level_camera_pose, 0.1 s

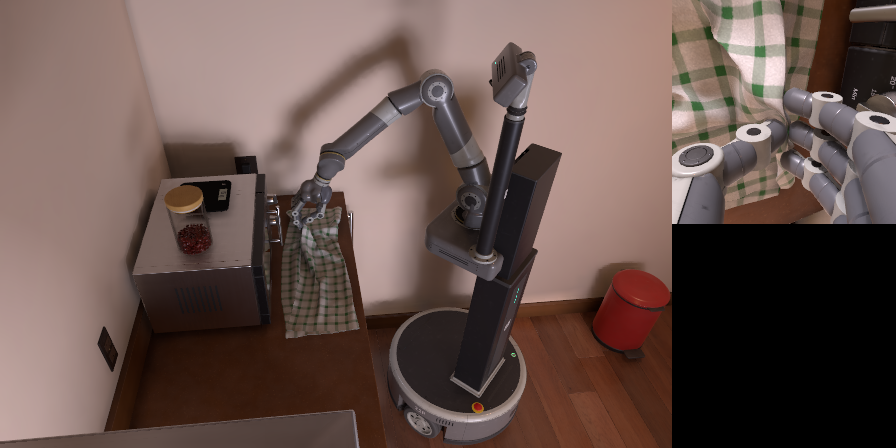R -137 1162 1434, -41 91 -3, -91 -41 -8, 0, tips 0 -10 175, 30 8 177, 0 14 179, -30 8 177. Camera 2166, -1 64 77, 100 1 0
R466791608459591497409459492000t500500500i500500500m500500500r500500500

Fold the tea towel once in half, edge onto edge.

R464792608458591497410458492000t500503499m500494498r500501500
